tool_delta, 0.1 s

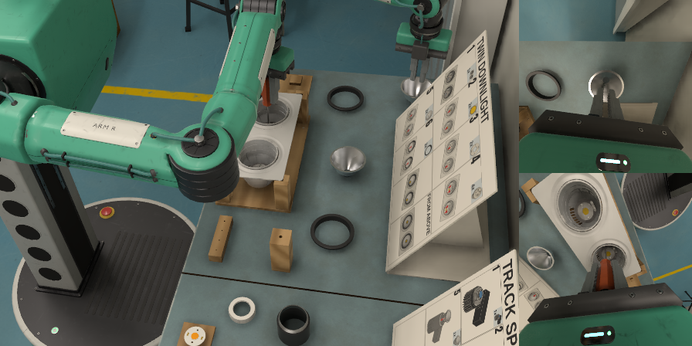R -43 921 1055, -2 100 -2, -88 -1 47, 25. L 300 987 1173, 0 100 0, 93 0 -36, 9. Base. Camera 1868, -5 74 67, 100 6 0

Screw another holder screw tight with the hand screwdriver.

R499500502499499508475 L500500500500500500501 B500500500
